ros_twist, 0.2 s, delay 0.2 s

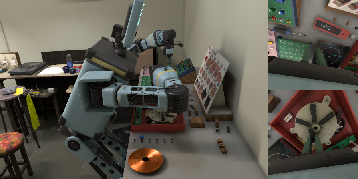R 324 -25 81, 1 0 -100, -43 -90 -1, 13. L 409 383 196, 0 0 -100, -1 -100 0, 21. Base. Camera 323 -1150 673, -11 91 -39, 99 9 -7

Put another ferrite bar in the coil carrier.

right_twist: {linear: {x: -0.019, y: 0.001, z: -0.031}, angular: {x: 0.00, y: -0.02, z: -0.04}}
right_gripper: {position: 0.000}
left_twist: {linear: {x: 0.000, y: 0.000, z: 0.000}, angular: {x: 0.00, y: 0.00, z: 0.00}}
left_gripper: {position: 0.021}
cmd_vel: {linear: {x: 0.000, y: 0.000}, angular: {z: 0.00}}
